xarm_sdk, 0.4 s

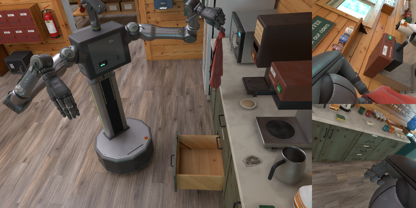R 568 -451 1260, 0 0 -100, 100 0 0, 114, tips 18 -13 147, 25 124 148, 5 125 149, -15 125 145, -33 123 122. L 724 499 1386, 52 41 -75, -85 27 -44, 0, tips 15 -44 149, 20 -61 149, 7 -53 75, -12 -51 66, -26 -50 61. Camera 1554 -623 1947, -64 44 -63, 63 77 -10
right.set_servo_cartesian([567.8, -450.9, 1260.1, -179.9, 0.0, 90.0])
right.set_gripper_position(850)
right.move_thumb(17.7, -12.6, 147.0)
right.move_index(25.1, 124.1, 148.4)
right.move_middle(4.7, 124.6, 149.1)
right.move_ring(-14.9, 125.1, 144.7)
right.move_little(-33.4, 123.0, 122.4)
left.set_servo_cartesian([724.1, 498.7, 1385.5, -149.4, 29.7, -91.4])
left.set_gripper_position(0)
left.move_thumb(15.4, -44.5, 148.5)
left.move_index(19.8, -60.8, 149.4)
left.move_middle(7.4, -53.4, 74.7)
left.move_ring(-12.0, -50.9, 66.4)
left.move_little(-26.2, -49.8, 60.5)

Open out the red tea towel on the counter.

right.set_servo_cartesian([567.7, -450.9, 1260.2, -179.9, 0.1, 89.9])
left.set_servo_cartesian([745.0, 568.0, 1385.3, -152.8, 29.7, -85.4])
left.move_thumb(18.6, -61.1, 143.7)
left.move_index(22.5, -46.0, 143.9)
left.move_middle(7.4, -52.7, 75.1)
left.move_ring(-12.1, -51.1, 65.9)
left.move_little(-25.4, -49.0, 61.2)
